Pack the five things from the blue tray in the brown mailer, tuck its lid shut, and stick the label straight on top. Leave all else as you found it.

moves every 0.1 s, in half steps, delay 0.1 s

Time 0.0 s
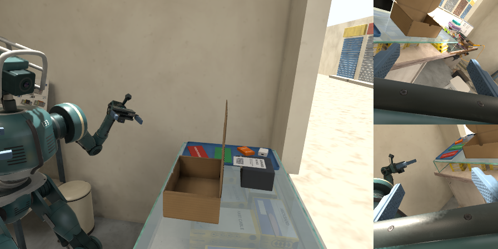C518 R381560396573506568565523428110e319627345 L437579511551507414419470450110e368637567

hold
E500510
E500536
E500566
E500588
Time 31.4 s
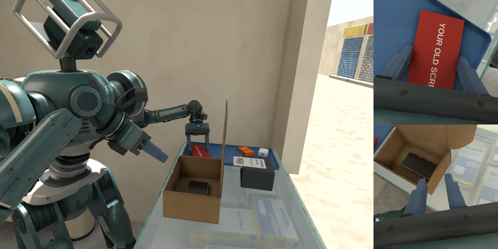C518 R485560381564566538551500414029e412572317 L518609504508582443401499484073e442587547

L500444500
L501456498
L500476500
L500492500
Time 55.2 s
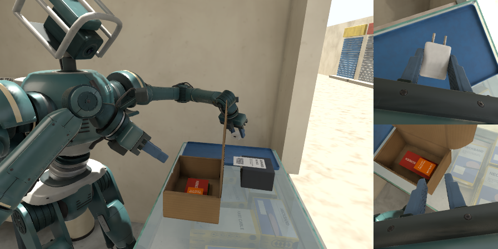C518 R485560381564566539551500414029e412572317 L555588501542581540570499429039e494549542

L407474467501520502500
L416480454501518502500
L427488436499514502500
L439496420498508501500e549530454
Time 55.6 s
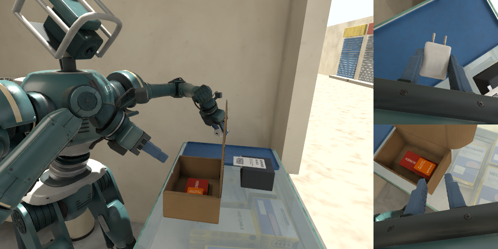C518 R485560381564566538551500414029e412572317 L536584491547582534560499420039e492547544

L455502426500504500500e555512453
L466504439500504500500e547484455
L471502450e539474462
L468504449499502502500e541468455
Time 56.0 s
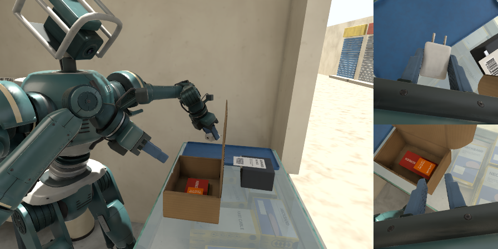C518 R485560381564566538551500414029e412572317 L529584479548581533558499418039e500548536

Re498500499 L461506430501504502500e551460433
L455506417500506500500e558458412
L455504417500510500500e551456410
L464506425500516500500e537460414
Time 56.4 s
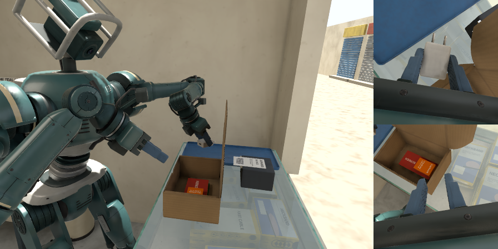C518 R485560381564566538551500414029e412572317 L520585464549582531555499416039e511540521

L479508435500524500500e525466434
L493510446499532502500e510472462
L502508449499536502500e502464479
L505506453500538500500e500466479
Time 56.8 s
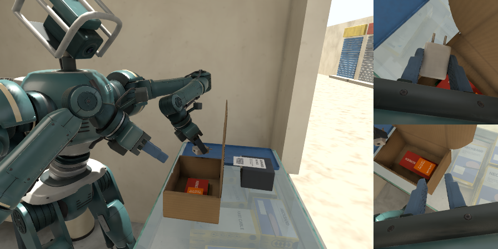C518 R485560381564566538551500414029e411572317 L516587451553582521537499407039e517532507

L506504450499538498500e501476483
L504508449498538501500
L502506451500536500500
L501506452500536500500
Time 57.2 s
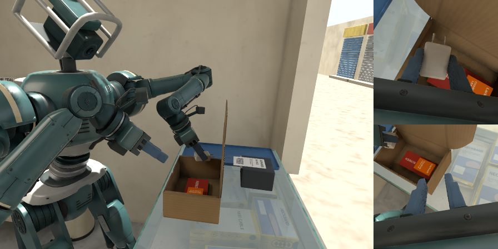C518 R485560381564566538551500414029e412572317 L517589440557582505510499401039e517527503

L501512454500534500500
L501526460500530500500
L498548473500522500500
L498564486498512501500
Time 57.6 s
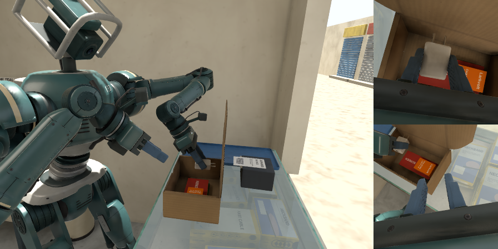C518 R485560381564566538551500414029e412572317 L518593431557582492487500401039e518529500

L499564496
L500554500
L500534500
L500516500
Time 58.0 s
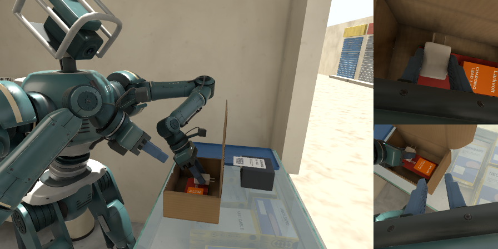C518 R485560381564566538551500414029e412572317 L518606430557582489483499401039e520538497

L500506500
hold
hold
L500500500500500500514
hold
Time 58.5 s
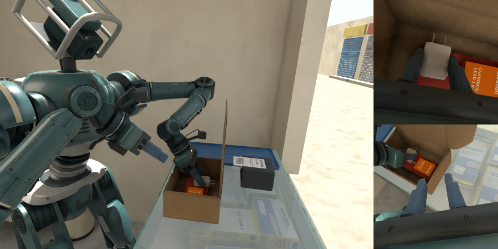C518 R485560381564566538551500414029e412572317 L518607430557582490483499401039e520538497

hold
hold
hold
L500494500
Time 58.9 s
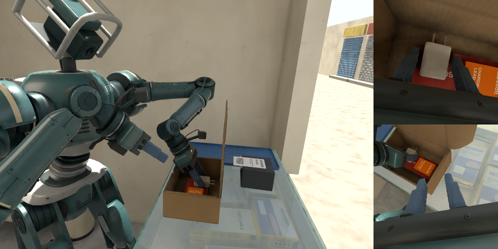C518 R485560381564566538551500414029e412572317 L518607430557582490483499401053e520538497

L500488500
L500472500
L500454500
L500436500
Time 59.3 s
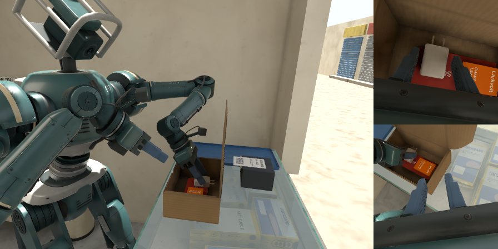C518 R485560381564566538551500414029e412572317 L518602430556582489483499401053e519537498

L501420502e490454515
L501416502
L501420502
L500438500
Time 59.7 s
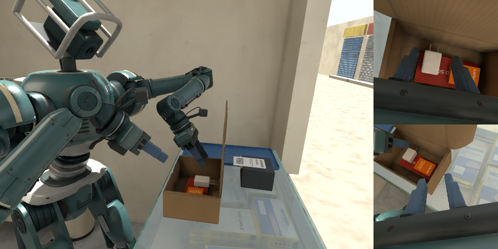C518 R485560381564566538551500414029e412572317 L517584430556582489483499401053e517526502

L501458498
L501478498
hold
hold
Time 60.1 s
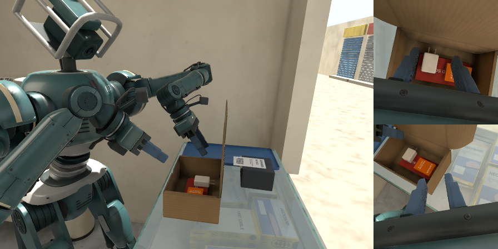C518 R485560381564566538551500414029e412572317 L518578430556582489483499401053e516524503

hold
B498500505
B493498518
B488497534
B483495549
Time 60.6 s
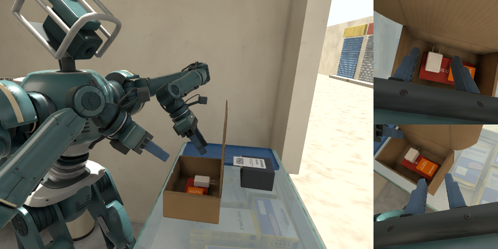C518 R486560386562566542556500417029e415572318 L515578436557582493489499401053e510524509

B479494561
B477493567
B477493567
B479493562
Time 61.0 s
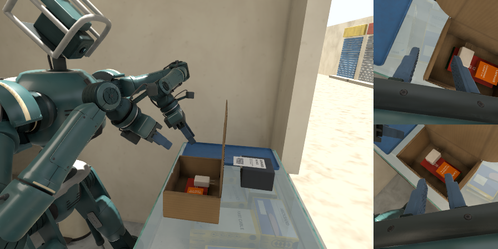C518 R485560402555566551569500427029e425572322 L506578457557582502505499400053e492524525

B482495552
B487496538
B493498522
hold
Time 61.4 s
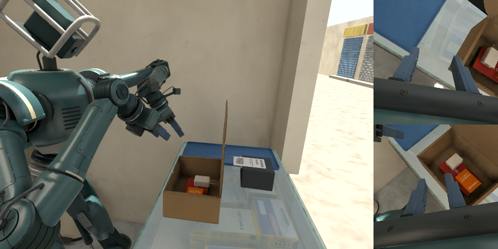C518 R482560415547566559578500438029e436572329 L495578473557582510519499402053e470524539

hold
hold
hold
hold
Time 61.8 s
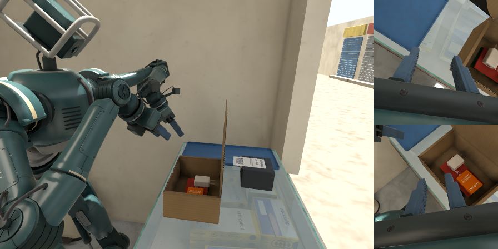C518 R483560415546566559578500438029e437572329 L495578473557582510520499402053e468524540

R509498491496496502504 L504498498500506500503
R522496480492492503500 L510496499502512502500
R537492465485486507500 L518490497504522502500
R550488450479482508500 L522486496504530504493
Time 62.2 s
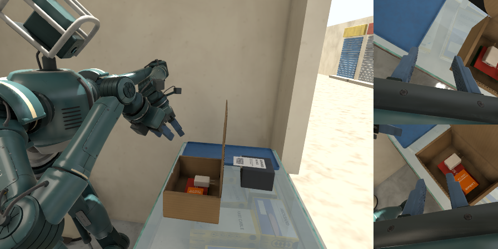C518 R486560412543570558581499441033e437571329 L497577473556582508513500401056e467524541

R561484443477478510500 L526486496504534506500
R565482441475476510500 L527486494506538506497
R565484439475476510500 L527486492506538504500
R563488437475476510500e535436519 L527484492506538504500
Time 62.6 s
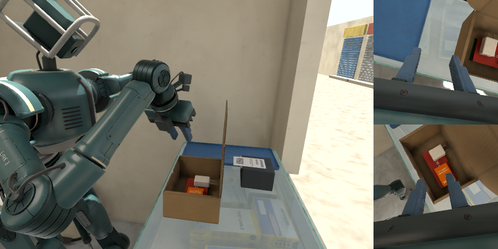C518 R499556400528582551590497456033e443562331 L502574472553585496487504401048e464525546

R565494435473476512500e527422514 L527484492506538504500
R570500433473476510500e526418520 L527484494504538504500
R569506435475478510500e528422530 L527486494504538506500e493500507
R565512441477480508500e529434540 L524488496506538506496e496496504
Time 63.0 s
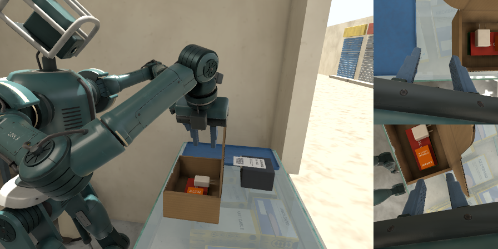C518 R513555385511592538597499475033e450546335 L509571470547587485460506409048e461526549

R550512452482484505500e521456536 L524486496506538504500
R533510469488490503500 L524484496506538504496
R515506483 L524484496506538504500
L525486494506538504500
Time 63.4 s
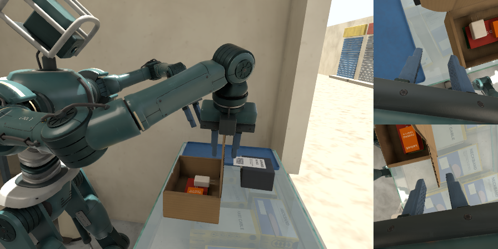C518 R522557377503596529599501485033e455536343 L514567469538589476435508424043e461525549

L523484494506538504500
L522484496506538506497
L524484498506538506500
L524486496506538504500
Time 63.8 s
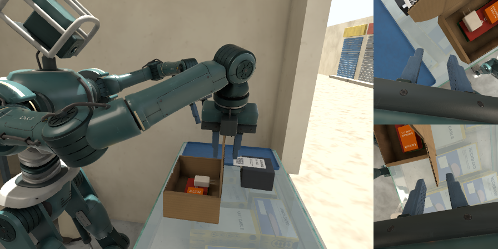C518 R522557376504596528599501485033e455536343 L520564468525592470414507449040e465525545

L522486496504538504500
L522484496504536504497
L524484498506536504500
L526486496506538504500
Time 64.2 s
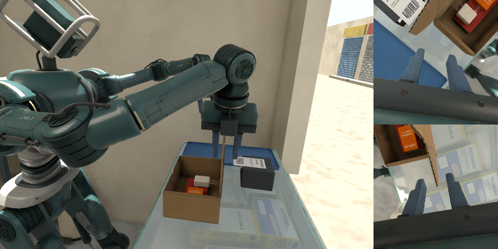C518 R522557376504596528599500485033e455536343 L526560467513594468403505475037e469525539

L533488493506538506500
L537490487506538504497
L539492483506536504500
L539494483506534504500
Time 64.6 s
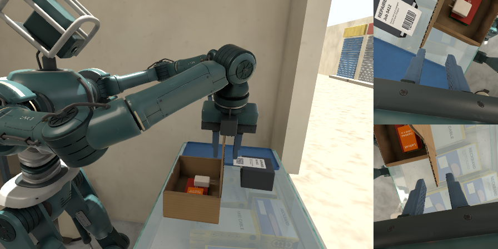C518 R522557376504596528599501485033e455536343 L532558465502595470400502500034e474524531

L533496487504526502500
L521496490502516500500
L510498495502506500500
hold
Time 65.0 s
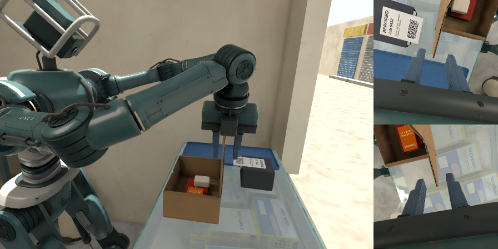C518 R522557376504596528599501485033e455536343 L538557462494596472401499516034e479524518

hold
hold
R500510502500500500491 L498512496500500500491
R500524506500500500480 L497526492500502500480
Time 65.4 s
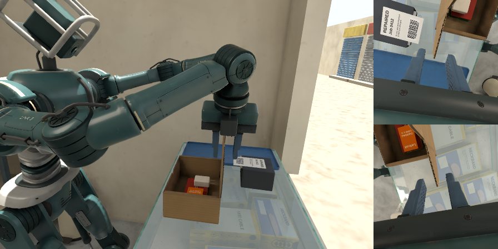C518 R522557376504596528599500485033e455536343 L538557461495596473401499516033e479524517

R499542508 L497544488
R499552512 L497554484
R499548512 L497548486
R501534508 L497534492
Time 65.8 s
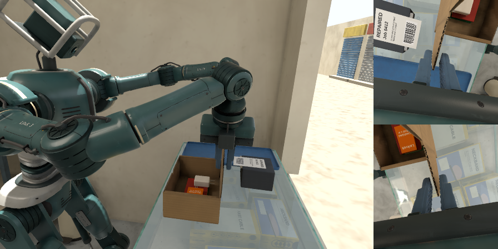C518 R522568379504596528599501485013e455542341 L538568458494596473401499517014e480529518

R500516504 L498516496
R500506502
hold
R500500500500500500486 L500500500500500500486
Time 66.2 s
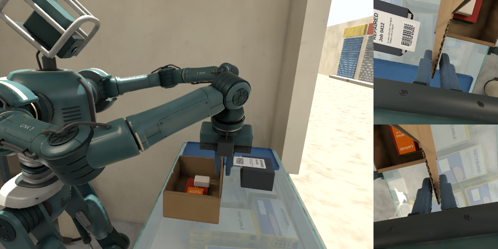C518 R522570379504596528599501484013e454543341 L537570458494596473401499517014e480530518

hold
hold
hold
hold
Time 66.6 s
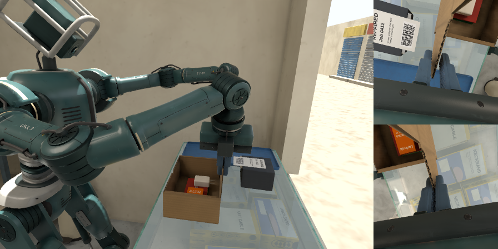C518 R522570379504596528599500485002e454543341 L537570458494596473401499517014e480530518

hold
hold
hold
R500500500500502500500 L500500500500498500500
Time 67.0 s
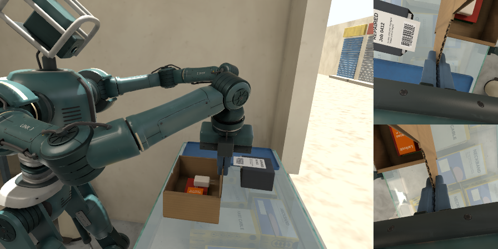C518 R522570379504596528599500485002e454543341 L537570458494596473401499517002e480530518

R498500500500506500500 L498500500500494498500
R494500502500514500500 L494500500500488498500e493492515
R490500503500524498500 L490500499500478498500
R486500505500530498500 L486500497500468498500
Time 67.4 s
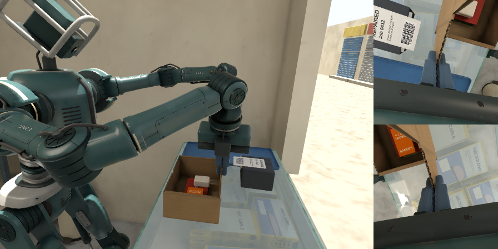C518 R521570380507596528597500477002e454543340 L537570458497596473401500510002e480529520

R485500507500534498500 L484500497500464498500
R485500509500536498500 L482500497498464498500
R485500509500538498500 L482500497498464498500
R483500511500538498500 L482500497498464498500
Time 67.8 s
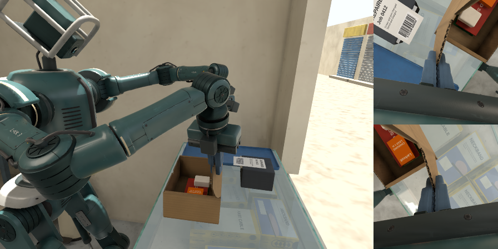C518 R518570381517596524586498450002e449546334 L533570458507596472402502481002e476527527

R485500511500536498500 L482500495498462500500
R485500511500536500500 L482500495498462500500
R487500513500536498500 L484502495498464498500
R489502513500538498500 L485502493498464498500e491484507
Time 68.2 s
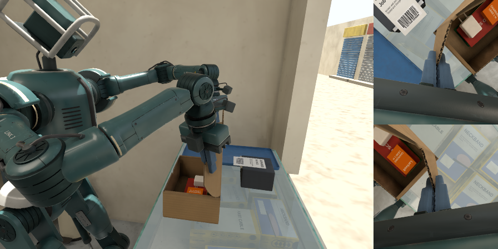C518 R515570384523595520572497431002e447546332 L529571457515595474410502457002e475526530

R489502513502538498500 L485502491498464498500
R489502511502536498500 L487500491498464498500
R489502513502536498500 L487500491498464498500
R489502515502536498500 L487500491498462498500
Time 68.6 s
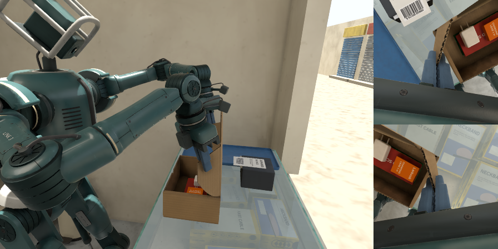C518 R513571387530594514550496413002e446547331 L526571456524595477425503434002e473523531

R491502515502536498500 L489500489496462498500
R491504515502536496500 L489500489496464498500
R491504513502536496500 L489502487496464496500
R493504515502536496500 L487502487496462496500
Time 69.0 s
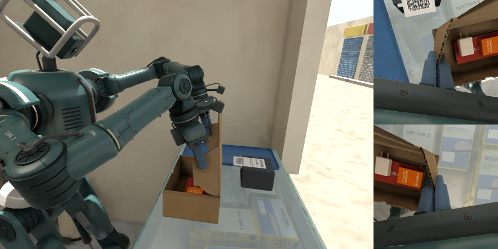C518 R512571390536593506524497403002e447547332 L523571454531593482445502416002e473521530

R493504515502536494500 L489502487494464496500
R493504515503536492500 L489504487494466494500
R491506515503534488500 L487504489493466489500e501484486
R489508515503532486500 L485506489493468487500
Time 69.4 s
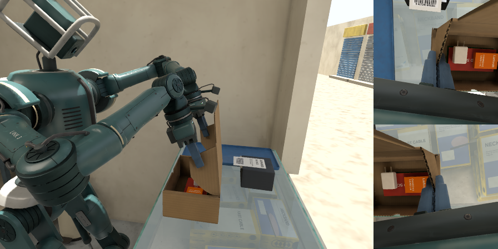C518 R511572393542591497497498400002e449548334 L520572451539591488470501405002e474519527

R487512513503528482500 L483510493491472483500
R485518511502522476500 L478514496492478477500
R481522507498512470500 L478518500492486471500
R480526504497506468500 L478522502493494467500
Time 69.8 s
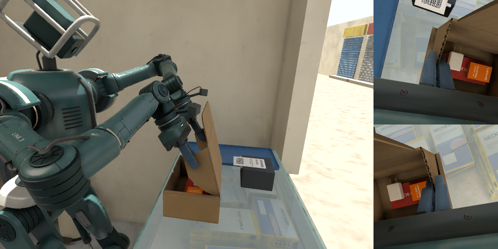C518 R508574396555583490479502402002e449550334 L516575449555583491488498401002e474517526

R480528502495502465500 L480526504495498465500
R480530500495500465500 L479526506495498465500
R482530501493500465500 L482528505495500465500e511520489
R484530499493500467500 L484526503496500470500
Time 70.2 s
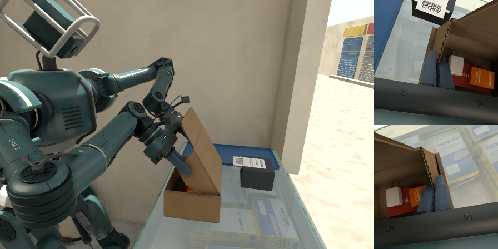C518 R503580397575565487480504402002e445556331 L511581450575565488488496401002e475521526

R488524499494500475500 L488520501498500478500
R492518499495500484500 L492514499497502484500
R496510498
R498506498
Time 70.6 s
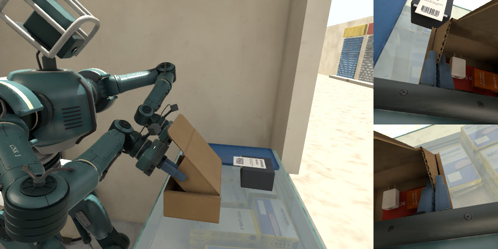C518 R501584398585551485481504402002e443561330 L509585451585551486486496401002e478526523

R500504498500500500500
hold
hold
L500500500500500502516
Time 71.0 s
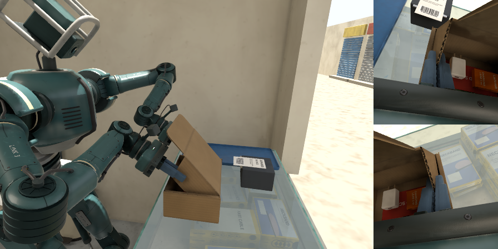C518 R501584397585551485481504402002e442561330 L509585451585551486486496401002e478526523

hold
hold
hold
L498500500
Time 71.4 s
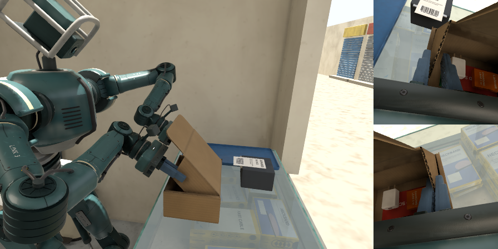C518 R501584397585550485481504402002e442561330 L509585451585551486486496401018e478526523

L492496501500500502500
L482490503502500506500
L469484506503500510500
L463478509503504512509
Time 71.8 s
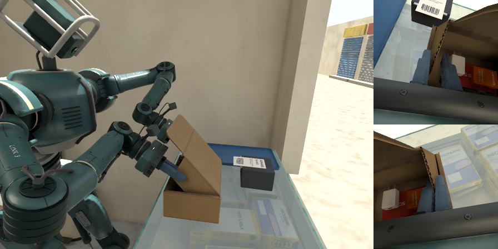C518 R501584397585550485481504402002e442561330 L506583451583554487486497401018e477525524

L477474514505510514500
L494472520507518513509e461468555
L512472523509526511500
L524474526511532509506
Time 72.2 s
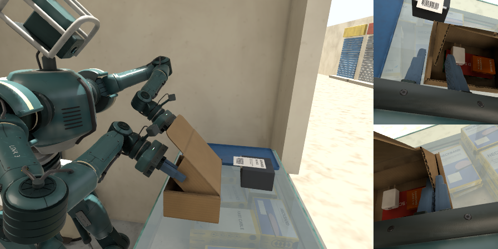C518 R501584397585550485481504402002e442562330 L502578455576562481477499403032e472520531

L532474525513534509500
L533472519513536509505
L529468508511536509500
L528466502511534507505
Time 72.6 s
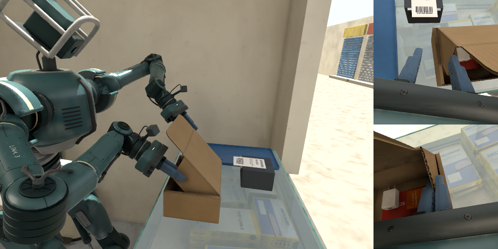C518 R501584397585550485481504402002e442562330 L509571459565569469453506412043e461518545

L528464496511534507500
L527462492511536507505e490478499
L527458492511536507500
L525460494513536507505
